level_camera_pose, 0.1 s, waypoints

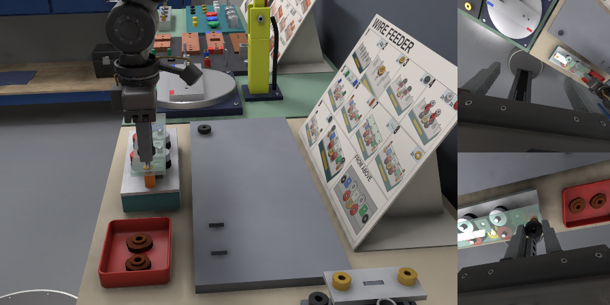R -143 387 748, 0 100 0, 11 0 -99, 29. L -175 57 1117, 0 100 0, 38 0 -93, 110. Camera 504, -1 47 88, 100 2 0
R464597437500600500511500401029 L456514529500600500538500407110

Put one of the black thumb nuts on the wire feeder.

R465598437500600500510500401025
